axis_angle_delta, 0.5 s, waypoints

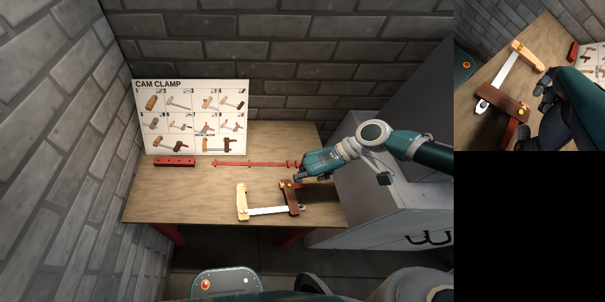R 371 -294 116, 0 1 -100, -3 100 1, 30, tips 16 16 107, 16 78 107, 7 44 74, -9 40 66, -21 38 59. Base. Head -5 55. Camera 123 -11 676, 57 -4 -82, -8 -100 0

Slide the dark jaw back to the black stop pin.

position: 1.2 -3.4 3.1; rotation: -0.01 0.99 0.12 0.3; gripper: 3.0; thumb: 0.0 -0.1 0.0; index: 0.0 0.0 0.0; middle: 0.0 0.0 0.0; ring: 0.0 0.0 0.0; little: 0.0 0.0 0.0
